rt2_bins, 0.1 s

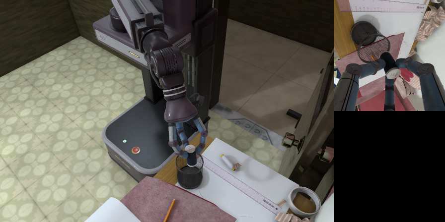R 324 541 159, 28 53 -80, 37 71 60, 25, tips 0 -17 146, 19 11 146, -19 11 146. Camera 637 804 758, -46 -50 -73, -68 73 -7

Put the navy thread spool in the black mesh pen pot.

0 129 129 124 122 131 128 238 128 128 128 128 128 128 128 128 128
